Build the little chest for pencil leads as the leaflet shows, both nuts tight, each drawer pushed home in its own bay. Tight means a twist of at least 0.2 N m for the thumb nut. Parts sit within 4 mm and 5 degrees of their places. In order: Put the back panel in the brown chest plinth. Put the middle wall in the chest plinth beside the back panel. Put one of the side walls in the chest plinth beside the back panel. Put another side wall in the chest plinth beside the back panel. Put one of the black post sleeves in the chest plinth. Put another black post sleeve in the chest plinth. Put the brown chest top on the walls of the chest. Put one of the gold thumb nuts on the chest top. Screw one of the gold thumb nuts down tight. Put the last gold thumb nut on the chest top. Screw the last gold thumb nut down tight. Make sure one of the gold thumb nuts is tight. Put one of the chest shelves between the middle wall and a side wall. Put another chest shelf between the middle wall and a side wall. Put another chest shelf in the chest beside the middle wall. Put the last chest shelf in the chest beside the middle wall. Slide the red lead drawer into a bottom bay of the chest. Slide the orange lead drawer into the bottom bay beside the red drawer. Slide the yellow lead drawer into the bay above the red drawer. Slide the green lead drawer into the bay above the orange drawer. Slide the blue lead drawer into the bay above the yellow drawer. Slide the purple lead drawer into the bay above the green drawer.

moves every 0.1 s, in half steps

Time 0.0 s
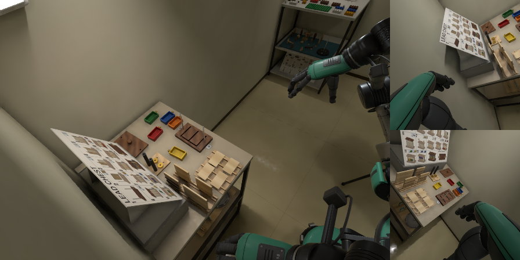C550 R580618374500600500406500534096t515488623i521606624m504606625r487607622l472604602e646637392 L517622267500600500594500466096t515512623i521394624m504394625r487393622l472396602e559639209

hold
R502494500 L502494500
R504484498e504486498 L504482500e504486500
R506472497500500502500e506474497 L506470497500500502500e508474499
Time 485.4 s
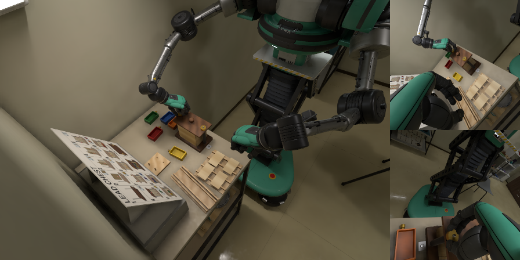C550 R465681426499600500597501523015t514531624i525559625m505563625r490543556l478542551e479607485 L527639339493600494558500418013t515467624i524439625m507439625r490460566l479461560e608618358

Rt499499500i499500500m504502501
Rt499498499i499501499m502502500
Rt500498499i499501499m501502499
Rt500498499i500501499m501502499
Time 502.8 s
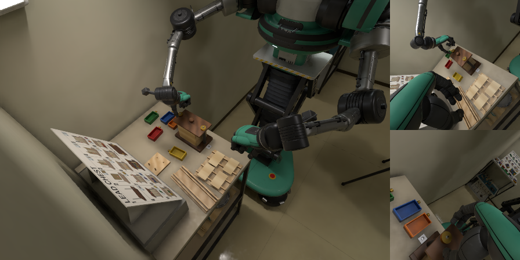C550 R466675425499600500534501594047t515516624i524577625m507578625r490540566l479539560e479600475 L527639339493600494558500418013t515467624i524439625m507439625r490460566l479461560e609618358

hold
hold
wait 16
R500500500500494500500t500504500i500497500m500496500
R500502502500486500500t501509499i499496500m500496499r500500499l500500499
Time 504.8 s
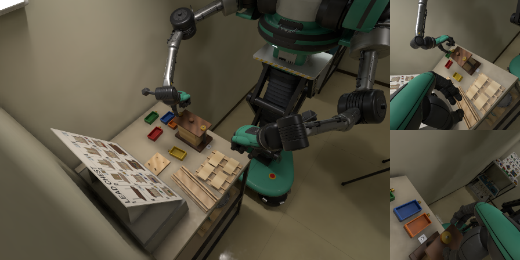C550 R466675425499600500531501595043t515518624i524576625m507576625r490540566l479539560e479600475 L527639339493600494558500418013t515467624i524439625m507439625r490460566l479461560e609618358

R500502502500476500500t500501500i500499500m500499500r500501500l500500499
R500502500500468500500t500505500i500498500m500497500e498488498
R500502500500466500500t501515497i499492499m499492498r500501498l500501498
R500504500500464500500t500503500i500498500m500499500r501500500l500500501
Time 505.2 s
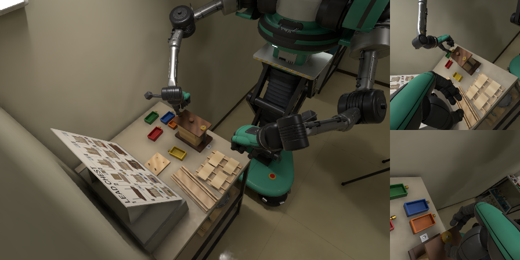C550 R466676425499600499508501600026t516529623i523570625m506570624r490541565l479539558e479598476 L527639339493600494558500418013t515467624i524439625m507439625r490460566l479461560e609618358

R500504500500464500500t500495501i500502501r500499501l500500501
R500504500500464502500
R500508500500462502500t500494501i500502500m500502501
R500510500500464500500
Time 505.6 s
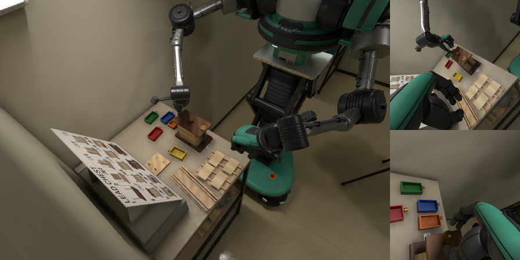C550 R466677425499600499479501598038t515520624i524574625m506574625r490540566l479539560e478597477 L527639339493600494558500418013t515467624i524439625m507439625r490460566l479461560e609618358

R500512502502470500500
R498514500500474500500
R500514500500480500500
R500510500500486500500
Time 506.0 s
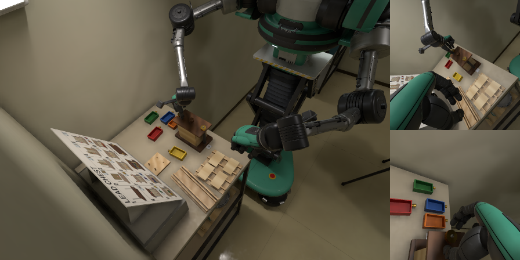C550 R465680425499600500462500593039t515520625i524574625m506574625r490540566l479539560e478597478 L527639339493600494558500418013t515467624i524439625m507439625r490460566l479461560e609618358

hold
hold
hold
Rt500506500i500496500m500495500
hold
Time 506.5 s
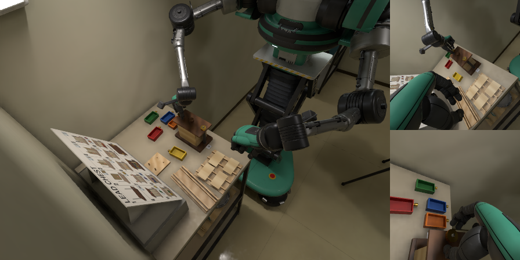C550 R465681425499600499461500592034t515523625i524572625m506572626r490540566l479539560e478597478 L527639339493600494558500418013t515467624i524439625m507439625r490460566l479461560e609618358

Rt500506500i500496500m500495500
Rt500505500i500496500m500495500
Rt500504500i500496500m500495500
Rt500504500i500496500m500495500
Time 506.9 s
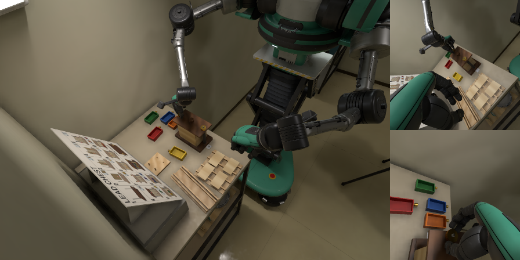C550 R465681425499600499461500592023t515528625i523567625m506566626r490540566l479539560e478597478 L527639339493600494558500418013t515467624i524439625m507439625r490460566l479461560e609618358

Rt500505500i500496500m500494500
Rt499500500i500496501m500499500
Ri500496500
Rt500499499i500495500
Rt500509498i500497499m500495498r500501499
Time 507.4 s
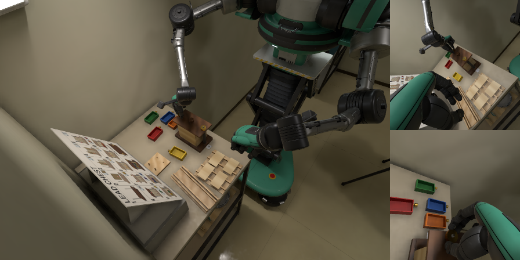C550 R465681425499600499461500592020t515528625i524562626m506565626r490540566l479539560e478597478 L527639339493600494558500418013t515467624i524439625m507439625r490460566l479461560e609618358

R500500500t502520494i499493497m499490496r500501498l500500498
R500500500500502500500t502523493i498491497m499489496r500500497l501500497
R500500502500508500500i498491497r500500497
R500498502500514500500t502522493m500489496r500500497l501501497
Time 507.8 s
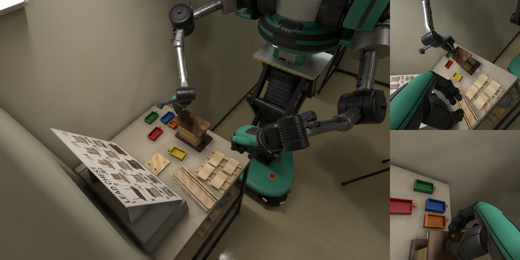C550 R465681425499600499464500593017t515531624i523562625m506563625r490540563l479539557e478598477 L527639339493600494558500418013t515467624i524439625m507439625r490460566l479461560e609618358

R500500502500518500500i499491497r500500497
R500500502500522500500t503525491i498489496m500487495r500500497l500500498
R500500502500524500500t504528490i498488496m499486494r500500497l500500498
R500500502500524500500t505529488m499485493l500500498
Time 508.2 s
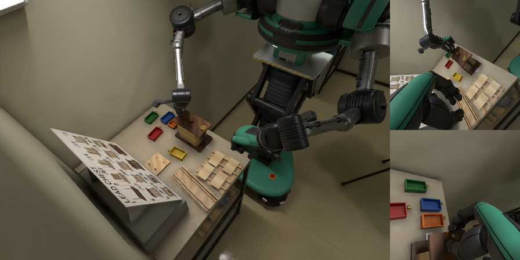C550 R465681425499600499480500598016t512531624i524560625m506563626r490540560l479540554e479599476 L527639339493600494558500418013t515467624i524439625m507439625r490460566l479461560e609618358

R500500502500524500500r500501497l500501498
R500500502500524500500t507529489l500501498
R500500504500522500500t508528489
R502500504500520500500
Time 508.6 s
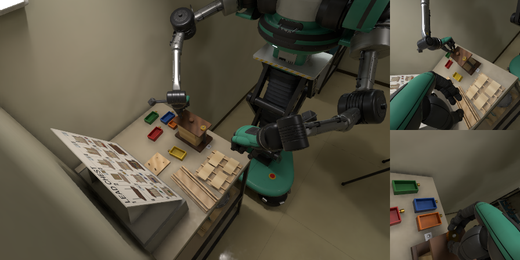C550 R465681425499600500497500600015t510531624i524560625m506563625r490541557l478541552e479600475 L527639339493600494558500418013t515467624i524439625m507439625r490460566l479461560e609618358

R502500502500516500500t511529489i497489496r500501499l500501499
R502500502500510500500
hold
Rt513529488r500501499
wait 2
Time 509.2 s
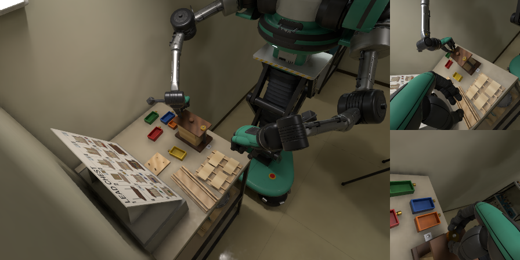C550 R465681425498600500502500600015t511531624i524560625m506563625r490543556l478542551e479601474 L527639339493600494558500418013t515467624i524439625m507439625r490460566l479461560e609618358

Rt514529488i497488495
hold
hold
Rt515529488
hold
hold
hold
hold
hold
Rt514530487
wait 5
R502500504500506500500
R504500503500510500500
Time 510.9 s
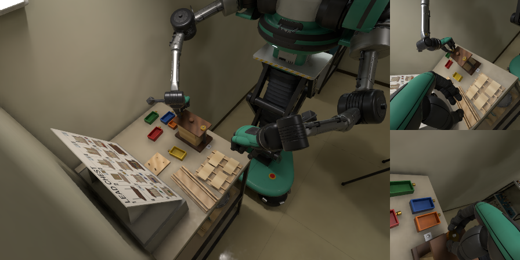C550 R465681425498600500504501600015t513531624i524560625m506563625r490543556l478542551e479601474 L527639339493600494558500418013t515467624i524439625m507439625r490460566l479461560e609618358

R504500503500512500500t515530487i497487495
R504500503500514498500
R504500503500512498500
R504500502500510500500t509530487i497487495m500483493
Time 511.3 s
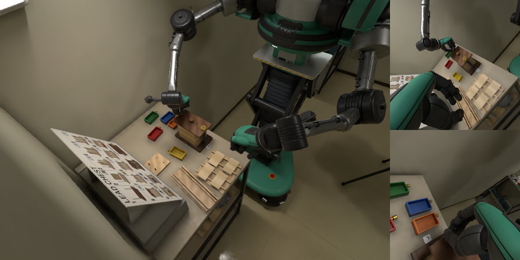C550 R464681426499600500512500599000t529549618i523556623m505559624r490543556l478542551e480601475 L527639339493600494558499418013t515467624i524439625m507439625r490460566l479461560e608618358

Rt490514494i499492497m500487495
R505496491t490508497i499491497
Rt490509497i499490497
Rt491510496i498489496m499489495
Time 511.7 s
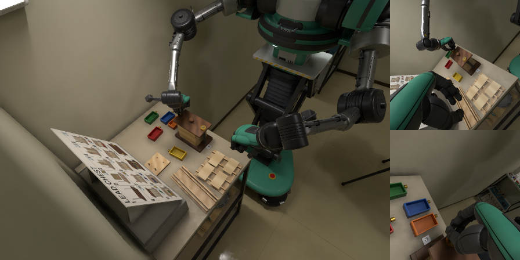C550 R465681427498600501514500599000t528551618i523557624m506557624r490543556l478542551e480601475 L527638339493600494558499418013t515467624i524439625m507439625r490460566l479461560e608618358

hold
Rt491510495i498488495
hold
Rm500488494
hold
hold
R505498489
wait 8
Rt493510496
Rt492504498i499492497m500492496r500500501l500500501
Rt492487504i501504500m501504500r500500503
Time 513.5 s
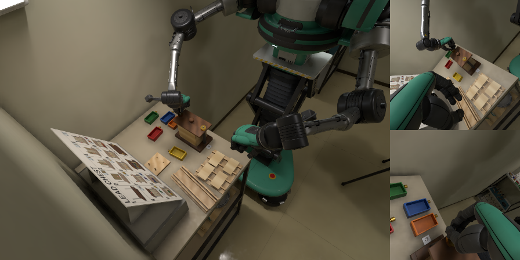C550 R465681427498600501514500599000t528551619i522557624m506557624r490542556l478542551e480601475 L527638339493600494558499418013t515467624i524439625m507439625r490460566l479461560e609618358

Rt489471506i501515501m501515501r500498508l501498505
Rt489468506i501515501m500516501r500498505l501497507
Rt486461506i501513501m500515501r500499503
Rt484460504m500506500r500500502l500499504
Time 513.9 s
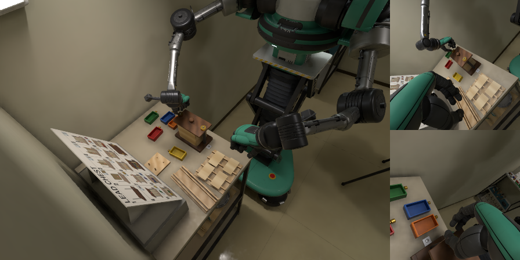C550 R464681428498600501515500599016t527542619i524572625m506573625r490541562l479539558e479601475 L527638339493600494558499418013t515467624i524439625m507439625r490460566l479461560e608618358

Rt483458504
Rt488479499r500500502
Rt500505501r500500502
Rt504514501
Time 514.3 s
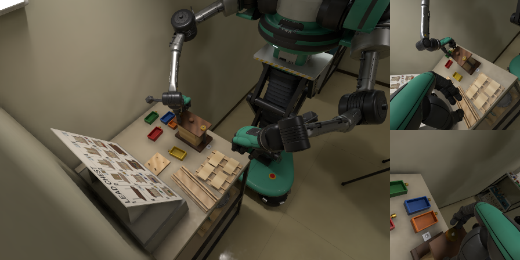C550 R466681425498600500514500599055t510504623i524575626m506575625r490541565l479539559e480601474 L527639338493600494558500419013t515467624i524439625m507439625r490460566l479461560e609618358

Rt505514501
hold
hold
hold
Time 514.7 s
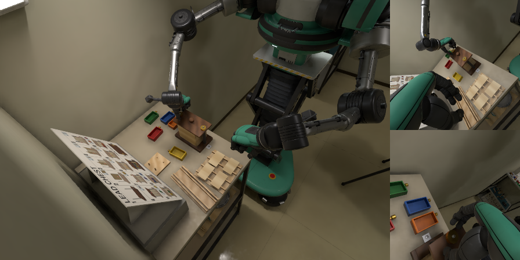C550 R465681426499600500514500599042t514518624i524575626m506575625r490541566l479539559e480601474 L527639339493600494558500418013t515467624i524439625m507439625r490460566l479461560e609618358

R502498500
R500496502
R500490502500496500500
R500482502500490500500
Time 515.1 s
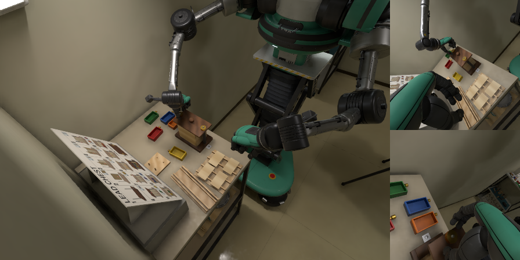C550 R465680426499600500513500599042t515518624i524575626m506575625r490541566l479539559e479601475 L527639339493600494558500418013t515467624i524439625m507439625r490460566l479461560e609618358

R500472500500482500500
R500462498500474500500e491470507
R503464496500470500500e492462503
R509470493500470500500
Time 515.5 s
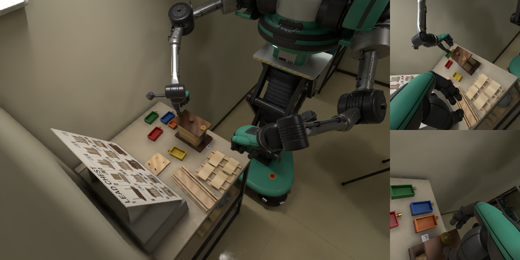C550 R466673425499600499495501600042t515518624i524575626m506575625r490541566l479539559e478595476 L527639339493600494558500418013t515467624i524439625m507439625r490460566l479461560e609618358

R515482488502468500500
R522496483502468500500
R524498481500468500500
R524498481500468500500
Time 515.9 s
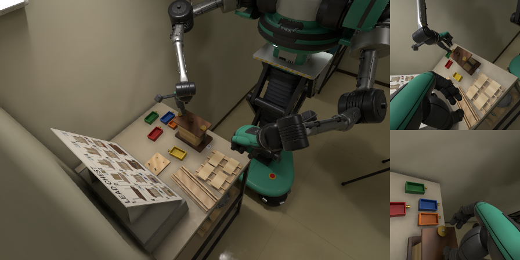C550 R470671422499600499471500596042t515518624i524575626m506575625r490541566l479539559e478593475 L527639339493600494558500418013t515467624i524439625m507439625r490460566l479461560e609617358

R524500481500468500500
R524500481500468500500
R522498481500470500500
R522498479500470500500
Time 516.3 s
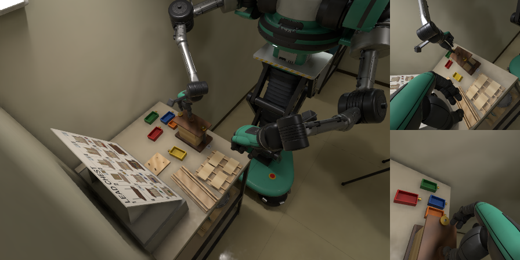C550 R475671418499600499449500586042t515518624i524575626m506575625r490541566l479539559e478592473 L527639339493600494558500418013t515467624i524439625m507439625r490460566l479461560e609617358

R524498479500468500500
R524498479500468502500
R526498479500468502500
R526500481500468500500
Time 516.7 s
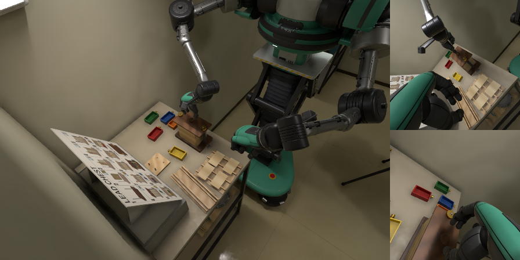C550 R480671413498600499430499571042t515518624i524575626m506575625r490541566l479539559e479591470 L527639339493600494558500418013t515467624i524439625m507439625r490460566l479461560e609617358

R524500481500468500500
R522500481500468500500
R522500481500468500500
R524498481500470500500e503488488
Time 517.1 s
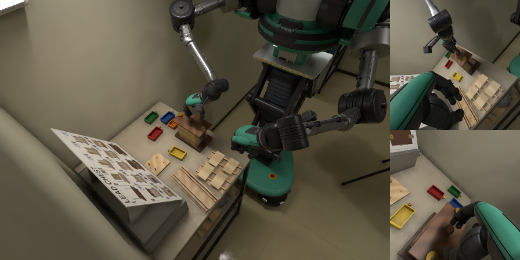C550 R485671409499600499414499552042t515518624i524575626m506575625r490541566l479539559e480590468 L527639339493600494558500418013t515467624i524439625m507439625r490460566l479461560e609617358

R524498481500470500500
R524498481500468500500
R524500481500468500500
R522504483500468500500
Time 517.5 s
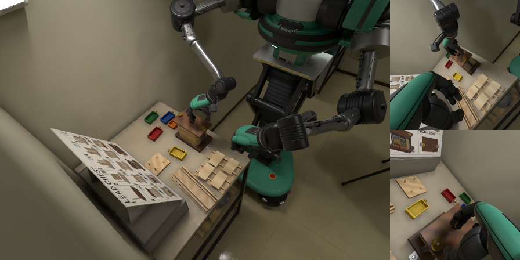C550 R490671405499600499405499530042t515518624i524575626m506575625r490541566l479539559e480588466 L527639339493600494558500418013t515467624i524439625m507439625r490460566l479461560e608618358

R517512488500472500500
R507520493500476500500
R504522498500482500500e497514508
R500518500500486500500
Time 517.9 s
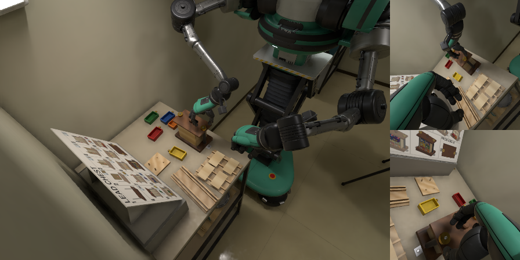C550 R493674403499600499401499512042t515518624i524575626m506575625r490541566l479539559e480589466 L527639339493600494558500418013t515467624i524439625m507439625r490460566l479461560e608618358

R498512502
hold
hold
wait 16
R502502500
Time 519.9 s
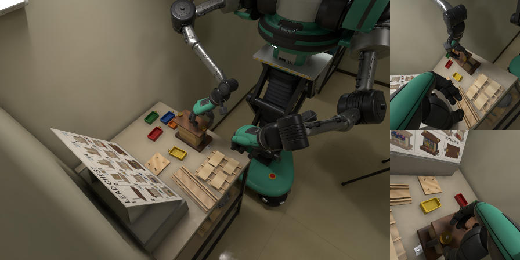C550 R492676403499600499400499509042t515518624i524575626m506575625r490541566l479539559e480590466 L527639339493600494558500418013t515467624i524439625m507439625r490460566l479461560e608618358

R502506500
R500512500
R500516498
R500516498
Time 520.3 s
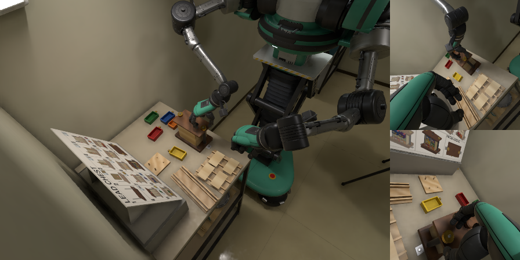C550 R492678403499600499400499509042t515518624i524575626m506575625r490541566l479539559e481591465 L527639339493600494558500418013t515467624i524439625m507439625r490460566l479461560e608618358

R500514498
R500510500
R500506500
hold
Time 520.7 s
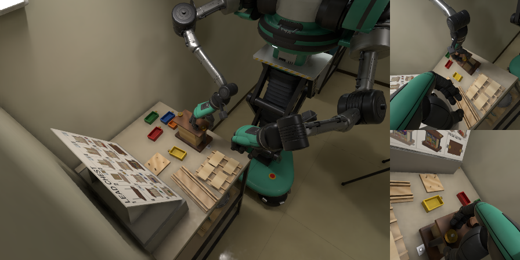C550 R492681402499600499400499509042t515518624i524575626m506575625r490541566l479539559e481592465 L527639339493600494558500418013t515467624i524439625m507439625r490460566l479461560e608618358

hold
R502500500
hold
R500500500
hold
Rt500504500i500494500m500495500
hold
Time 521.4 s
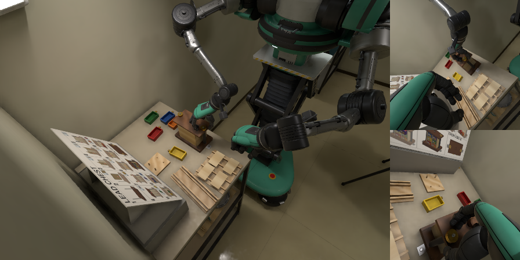C550 R492681402499600499400499509037t515520624i524572626m506573625r490541566l479539559e481592465 L527639339493600494558500418013t515467624i524439625m507439625r490460566l479461560e608618358

Rt500504500i500494500m500495500
Rt500504500i500494500m500495500
Rt500504500i500494500m500495500
Rt500504500i500494500m500495500
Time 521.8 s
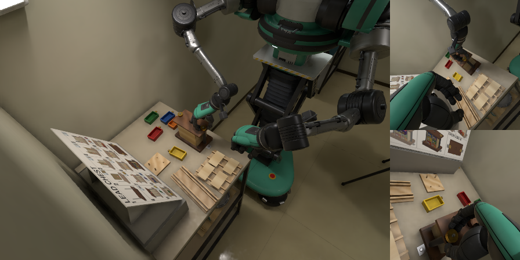C550 R492681402499600499400499509026t515525624i524564626m506567625r490541566l479539559e481592465 L527639339493600494558500418013t515467624i524439625m507439625r490460566l479461560e608618358

Rt500505500i500494500m500495500
Rt500505500i500493500m500495500
Rt500505500i500499499m500495500
Rt500500499m500498500
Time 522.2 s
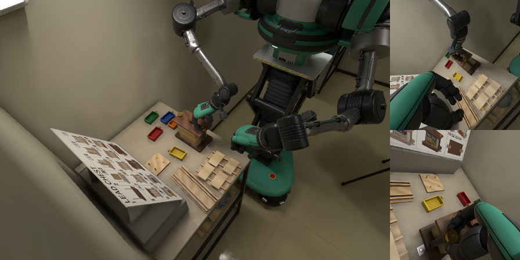C550 R492681402499600499400499509020t515527625i525562626m507562626r490540566l478539559e481592465 L527639339493600494558500418013t515467624i524439625m507439625r490460566l479461560e608618358

Rt501511497i498491497m500496498r500500499l501500499
Rt502521493i497486496m499492496r500500497l501500497
Rt502521494m499491496
Ri498487496r500500497l501500497
